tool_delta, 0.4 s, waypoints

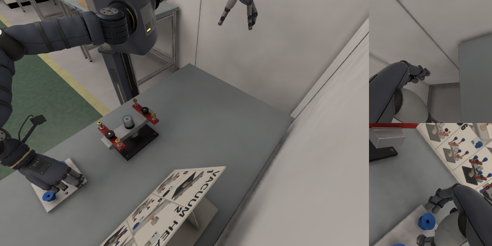R -353 553 196, 0 100 0, 94 0 -34, 47, tips 15 16 124, 24 77 125, 7 78 125, -10 40 67, -21 39 60. L 209 274 717, 0 100 0, -97 0 23, 96, tips 15 12 123, 21 -106 124, 4 -106 125, -13 -107 122, -28 -104 102. Base. Camera 587, 2 78 62, 100 -3 0

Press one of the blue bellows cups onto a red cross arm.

R501501505500500500501t500500500i500499500m500501500r500500500l500500500 L500500500 B500500500
